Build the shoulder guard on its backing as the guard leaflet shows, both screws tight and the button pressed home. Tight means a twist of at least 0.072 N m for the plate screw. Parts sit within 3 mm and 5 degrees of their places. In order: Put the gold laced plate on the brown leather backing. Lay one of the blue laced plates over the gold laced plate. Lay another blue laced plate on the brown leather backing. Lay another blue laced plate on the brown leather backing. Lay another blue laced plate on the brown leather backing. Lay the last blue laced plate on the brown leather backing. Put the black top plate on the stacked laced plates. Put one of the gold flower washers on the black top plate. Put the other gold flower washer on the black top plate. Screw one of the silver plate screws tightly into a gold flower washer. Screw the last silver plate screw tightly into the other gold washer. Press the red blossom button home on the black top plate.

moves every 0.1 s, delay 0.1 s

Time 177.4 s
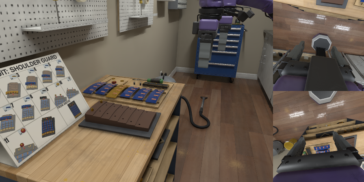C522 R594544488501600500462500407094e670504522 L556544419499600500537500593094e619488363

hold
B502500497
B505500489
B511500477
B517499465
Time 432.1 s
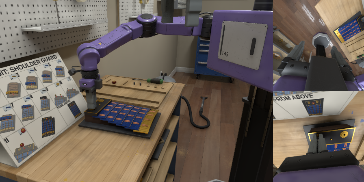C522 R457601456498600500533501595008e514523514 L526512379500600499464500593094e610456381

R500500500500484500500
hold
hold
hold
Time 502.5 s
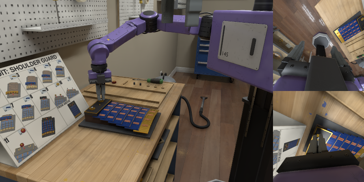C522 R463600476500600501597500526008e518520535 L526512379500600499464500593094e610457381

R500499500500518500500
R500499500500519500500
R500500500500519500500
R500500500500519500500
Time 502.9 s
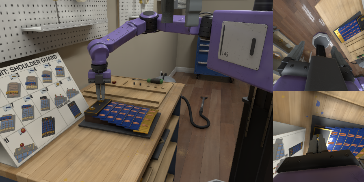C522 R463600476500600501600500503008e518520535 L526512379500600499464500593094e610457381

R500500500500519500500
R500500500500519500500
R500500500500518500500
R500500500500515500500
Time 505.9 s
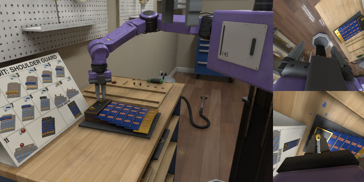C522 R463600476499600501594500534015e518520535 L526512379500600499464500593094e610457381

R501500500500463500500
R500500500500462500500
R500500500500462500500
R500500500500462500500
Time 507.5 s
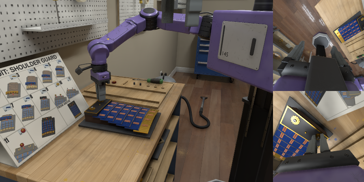C522 R463600477499600500441500581015e518517534 L526512379500600499464500593094e610457381

R500500500500463500500
R500500500500463500500
R500500500500470500500
R500500500500482500500
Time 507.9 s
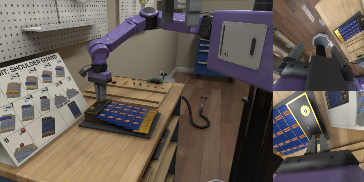C522 R463600477500600499411500545015e518516533 L526512379500600499464500593094e610457381

R501500499500493500500
hold
hold
hold
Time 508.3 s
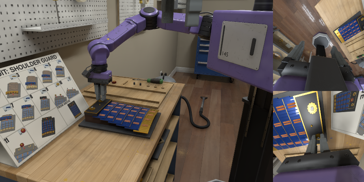C522 R463600477500600499405500530015e518516533 L526512379500600499464500593094e610457381

R500499501
hold
hold
R500500500
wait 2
R500500500500500500496
hold
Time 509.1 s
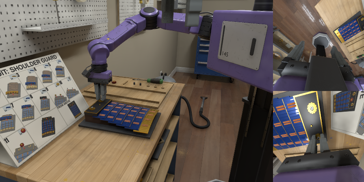C522 R463600477500600499405500531015e518516533 L526512379500600499464500593094e610457381

R500500500500500500497
hold
R500500500500500500497
hold
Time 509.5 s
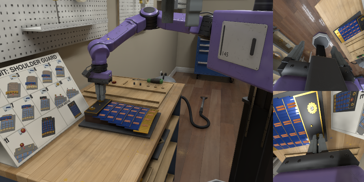C522 R463600477500600499405500531009e518516533 L526512379500600499464500593094e610457381

hold
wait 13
R500500500500509500500
R500500500500524500500
R500500500500538500500
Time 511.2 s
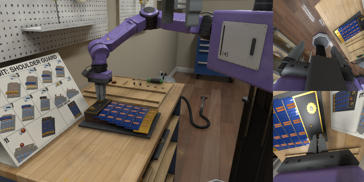C522 R463600477500600499407500536008e518516533 L526512379500600499464500593094e610457381

R500500500500545500500
R500500500500547500500
R500500500500547500500
R500500500500547500500
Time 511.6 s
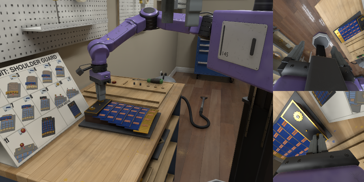C522 R463600477500600500438500579008e518516533 L526512379500600499464500593094e610457381

R500500500500547500500
R500500500500547500500
R500500500500547500500
R500500500500547500500
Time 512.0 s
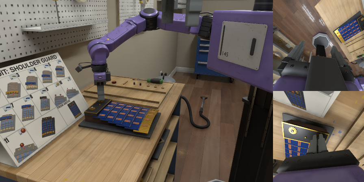C522 R463600477499600500492500600008e518517534 L526512379500600499464500593094e610457381

R500500500500547500500
R500500500500547500500
R500500500500547500500
R500500500500547500500
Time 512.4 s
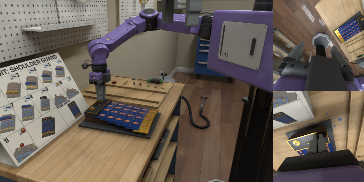C522 R464600477499600500548500588008e518518534 L526512379500600499464500593094e610457381

R500500500500547500500
R500500500500547500500
R500500500501547500500
R500500500501547500500
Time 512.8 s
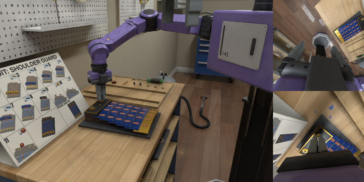C522 R463600476499600500588500547008e518518534 L526512379500600499464500593094e610457381

R500500500500547500500
R500500500500547500500
R500500500500547500500
R500500500500547500500
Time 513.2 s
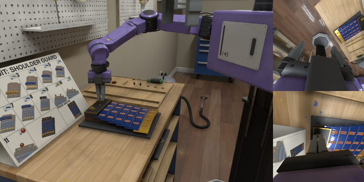C522 R463600476500600501600500491008e518519535 L526512379500600499464500593094e610457381

R500500500500547500500
R500500500500539500500
R500500500500523500500
R500500500500509500500
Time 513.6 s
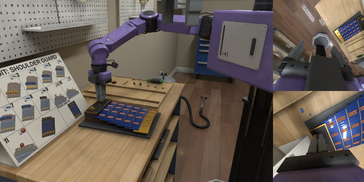C522 R463600476500600501581500442008e518520535 L526512379500600499464500593094e610457381

hold
hold
R500500500500500500508
hold
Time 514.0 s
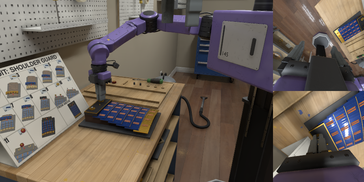C522 R463600476500600501579500439008e518520535 L526512379500600499464500593094e610457381

hold
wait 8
R500500500500493500500
R500500500500481500500
R500500500500469500500
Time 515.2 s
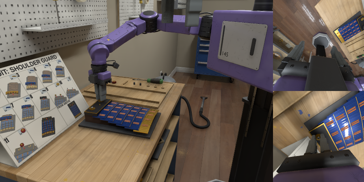C522 R463601476500600501580500440016e518520535 L526512379500600499464500593094e610457381

R501499500500464500500
R501499500500462500500
R501500500500462500500
R500501500500462500500
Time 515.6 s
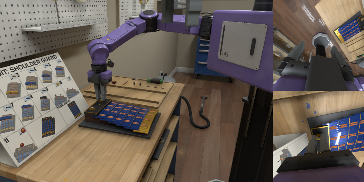C522 R463600476500600501597500476016e518519535 L526512379500600499464500593094e610457381

R500500500500463500500
R500500500500463500500
R500499500500463500500
R500500500500462500500
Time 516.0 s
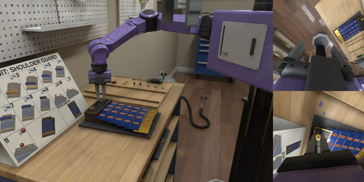C522 R463600476500600501597500522016e518519534 L526512379500600499464500593094e610457381

R499499500500462500500
R500500500500462500500
R500500500500463500500
R501500500500463500500
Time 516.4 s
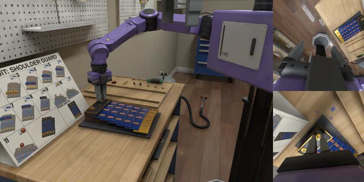C522 R463600476499600501577500564016e518518534 L526512379500600499464500593094e610457381

R500500500500463500500
R500500500500462500500
R500500500500462500500
R500500500500462500500
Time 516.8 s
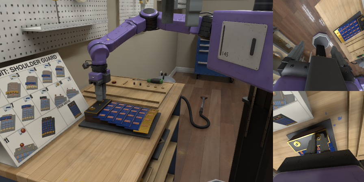C522 R463600477499600500540500592016e518517534 L526512379500600499464500593094e610457381

R500499500500463500500
R500499500500463500500
R500499501500463500500
R500500500500462500500
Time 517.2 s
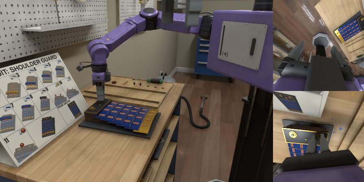C522 R463600477499600500495500600016e518517533 L526512379500600499464500593094e610457381

R500500500500462500500
R500500500500462500500
R500500500500463500500
R500500500500463500500
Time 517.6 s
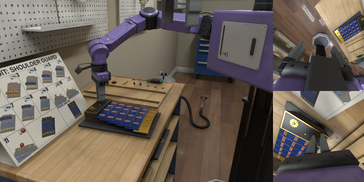C522 R463600477499600500450500587016e518516533 L526512379500600499464500593094e610457381

R501500500500470500500
R501500500500482500500
R501500500500493500500
hold
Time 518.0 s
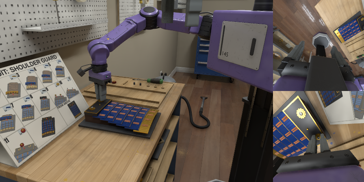C522 R463600477499600499422500562016e518516533 L526512379500600499464500593094e610457381

hold
hold
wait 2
R500500500500500500496
hold
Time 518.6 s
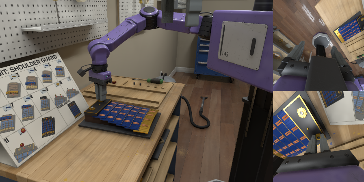C522 R463600477499600499421500561014e518516533 L526512379500600499464500593094e610457381

R500500500500500500497
hold
R500500500500500500497
hold
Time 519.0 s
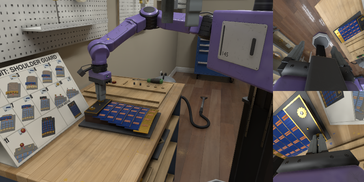C522 R463600477499600499421500561009e518516533 L526512379500600499464500593094e610457381

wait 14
R500500500500509500500
R500500500500525500500
R500500500500539500500
R500500500500547500500
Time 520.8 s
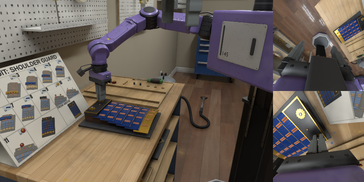C522 R463600477499600499428500569008e518516533 L526512379500600499464500593094e610457381

R500500500500548500500
R500500500500549500500
R500500500500548500500
R500500500500549500500
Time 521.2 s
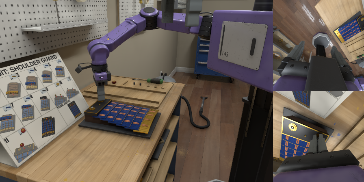C522 R463601477499600500478500598008e518516533 L526512379500600499464500593094e610457381

R500500500500548500500
R500500500500549500500
R500500500500548500500
R500500500500548500500
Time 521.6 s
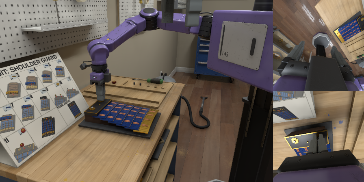C522 R464601477499600500537500593008e518517533 L526512379500600499464500593094e610457381

R500500500500548500500
R500500500501549500500
R500500500501549500500
R500500500500549500500
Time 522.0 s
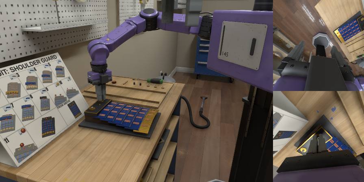C522 R463601476499600501583500556008e518518534 L526512379500600499464500593094e610457381

R500500500500548500500
R500500500500548500500
R500500500500548500500
R500500500500549500500
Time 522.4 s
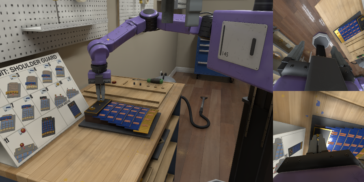C522 R463601476500600501600500500008e518518534 L526512379500600499464500593094e610457381

R500500500500548500500
R500500500500539500500
R500500500500523500500
R500500500500509500500
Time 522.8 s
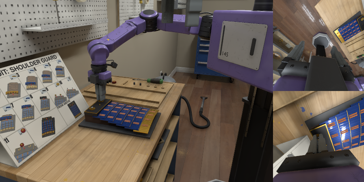C522 R463601476500600501584500445008e518519534 L526512379500600499464500593094e610457381

R500500500500502500500
hold
hold
R500500500500500500508
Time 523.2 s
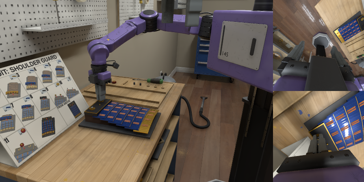C522 R463601476501600501579500438008e518519534 L526512379500600499464500593094e610457381

hold
hold
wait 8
R500500500500493500500
R500500500500481500500
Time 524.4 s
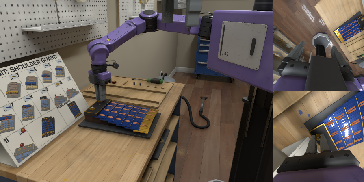C522 R463601476501600501579500438016e518519534 L526512379500600499464500593094e610457381

R500500500500469500500
R501499500500464500500
R501499500500462500500
R500500500500462500500
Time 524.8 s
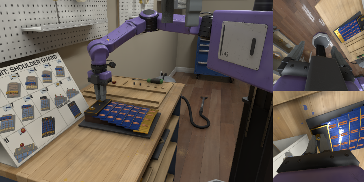C522 R463601476500600501594500465016e518519534 L526512379500600499464500593094e610457381

R500500501500462500500
R500500501500463500500
R500499500500463500500
R500500500500463500500
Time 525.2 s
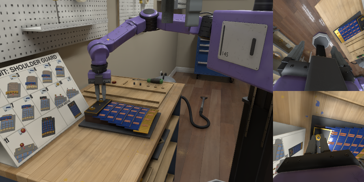C522 R463601476500600501600500505016e518518534 L526512379500600499464500593094e610457381

R500500500500462500500
R501500501500462500500
R500500500500462500500
R500500500500463500500
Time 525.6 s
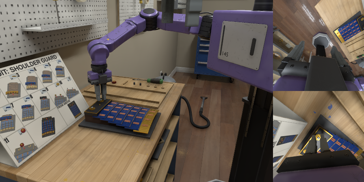C522 R463601477499600501584500554016e518517534 L526512379500600499464500593094e610457381

R500500499500463500500
R500499500500463500500
R500499500500462500500
R500500500500462500500
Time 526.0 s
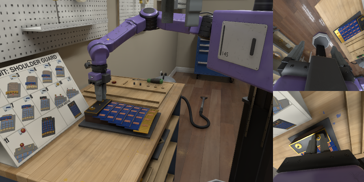C522 R463601477499600501551500586016e518517533 L526512379500600499464500593094e610457381

R500500500500462500500
R500500500500463500500
R500500500500463500500
R500500500500463500500
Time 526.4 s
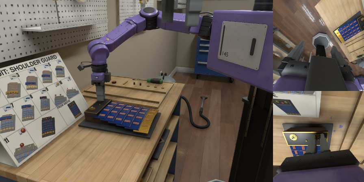C522 R463601477499600500506500600016e518516533 L526512379500600499464500593094e610457381

R500500500500462500500
R500500500500462500500
R500500500500462500500
R500500500500463500500
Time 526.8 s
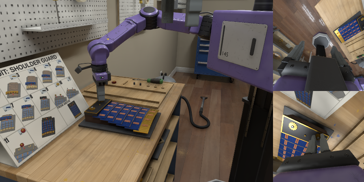C522 R463601477499600500461500592016e518516533 L526512379500600499464500593094e610457381

R500499499500463500500
R501500499500470500500
R501499500500482500500
R501500500500493500500
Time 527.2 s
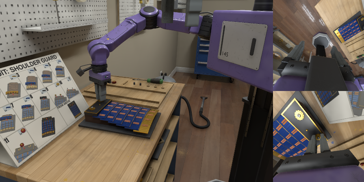C522 R463601477499600499425500566016e518515533 L526512379500600499464500593094e610457381

hold
R500500500
hold
hold
hold
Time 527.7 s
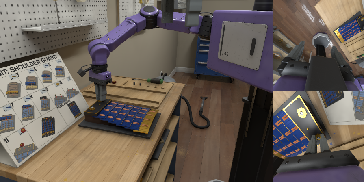C522 R463601477499600499421500562016e518515533 L526512379500600499464500593094e610457381

R500500500500500500496
hold
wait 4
R500500500500500500497
hold
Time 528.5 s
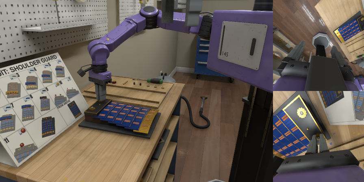C522 R463601477499600499421500561012e518515533 L526512379500600499464500593094e610457381

R500500500500500500497
hold
hold
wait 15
R500500500500509500500
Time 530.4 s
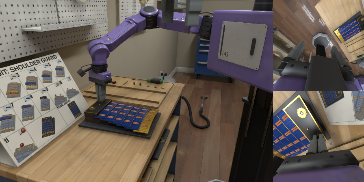C522 R463601477499600499421500561008e518515533 L526512379500600499464500593094e610457381

R500500500500525500500
R500500500500539500500
R500500500500547500500
R500500500500548501500
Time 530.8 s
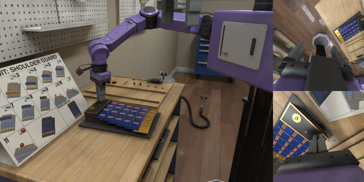C522 R463601477499600500444500583008e518515533 L526512379500600499464500593094e610457381

R500500500500549501500
R500500500500548500500
R500500500500548500500
R500500500500548500500
